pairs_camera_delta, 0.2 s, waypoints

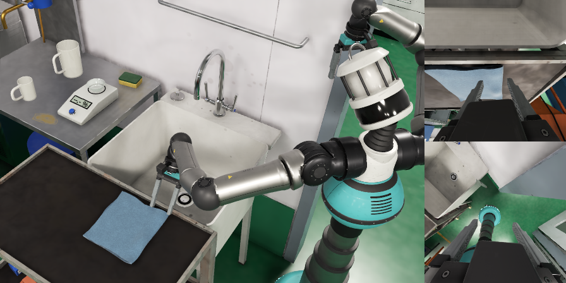R 429 -221 1419, -5 73 68, 97 -13 21, 80. L -169 217 1445, -30 93 22, 90 35 -27, 54. Camera 2072, 4 -73 -68

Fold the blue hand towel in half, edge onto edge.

R: position x=+0 y=+0 z=+0 | L: position x=+2 y=+7 z=+6 rotation rx=-2.4 ry=+3.4 rz=+2.0
